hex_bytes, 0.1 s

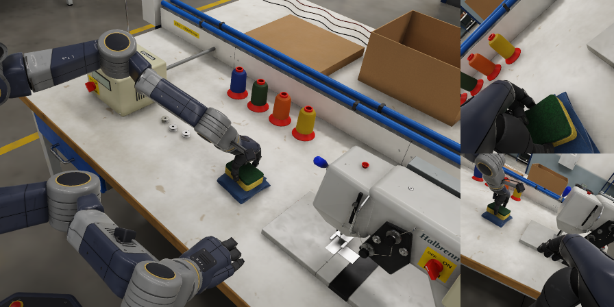R -14 705 474, -4 95 32, 70 -21 69, 96, tips 15 -12 123, 21 106 124, 4 106 125, -13 107 122, -28 104 102. L 88 849 885, 0 100 0, -73 0 -69, 32, tips 15 -14 125, 14 -79 125, 6 -44 73, -9 -40 65, -21 -39 59. Camera 1745, 4 66 75, 100 -6 0

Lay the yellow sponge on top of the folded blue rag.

8008008008008008000008008008008008008008008008008008008008008008008047FE804800800800D34800800800800800800800800800800800800800800800
